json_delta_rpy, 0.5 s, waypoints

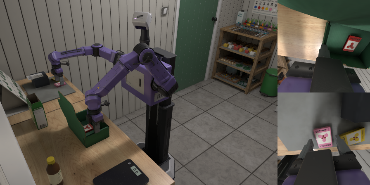R 429 -599 42, 0 0 -100, 9 -100 0, 76. L 502 154 88, 0 0 -100, 2 -100 0, 0. Base. Camera 903 1035 904, -53 -67 -52, -79 61 1

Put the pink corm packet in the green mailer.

{"right": {"position": {"x": 2.1, "y": 0.2, "z": -16.9}, "rotation": {"roll": -0.1, "pitch": 0.0, "yaw": 0.0}}, "left": {"position": {"x": 0.7, "y": 0.5, "z": -11.2}, "rotation": {"roll": 0.3, "pitch": 0.3, "yaw": -0.4}}, "base": {"forward": 0.1, "left": 0.0, "turn_left": 0.0}}
